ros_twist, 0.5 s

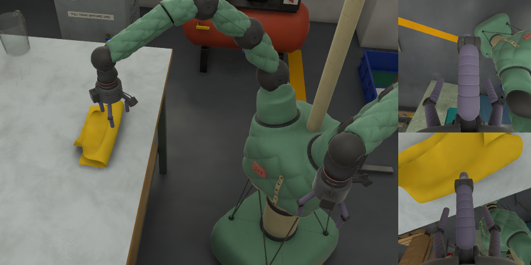R 538 -429 917, -3 1 -100, -63 -77 1, 85. L 369 302 1046, 0 0 -100, 0 -100 0, 102. Camera 1048 569 2027, -46 -50 -73, -77 64 4

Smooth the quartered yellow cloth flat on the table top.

right_twist: {linear: {x: 0.000, y: 0.011, z: -0.037}, angular: {x: 0.02, y: 0.03, z: -0.70}}
right_gripper: {position: 0.097}
left_twist: {linear: {x: 0.000, y: 0.000, z: 0.000}, angular: {x: 0.00, y: 0.00, z: 0.00}}
left_gripper: {position: 0.102}
